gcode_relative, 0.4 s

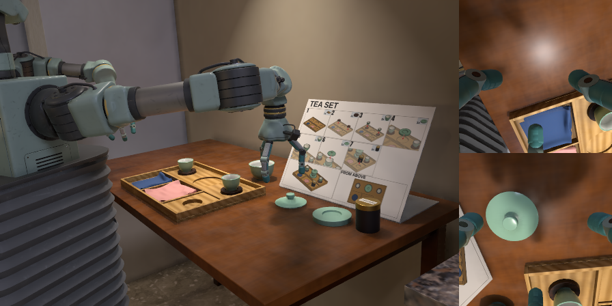R 455 -502 108, 0 0 -100, -48 88 0, 114, tips 0 -65 147, 56 32 147, -56 33 147. L 545 178 159, 16 -7 -98, 97 -15 17, 75, tips 0 45 146, 39 -23 146, -39 -23 146. Base. Camera -536 -987 442, 82 52 -24, 52 -85 -7

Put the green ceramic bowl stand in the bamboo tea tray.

T1 G91 G1 X-10.7 Y-70.6 Z-5.6 A-0.1 B-0.2 C2.9 S114.5
T2 G91 G1 X0.0 Y0.0 Z0.0 A0.0 B0.0 C0.0 S75.5
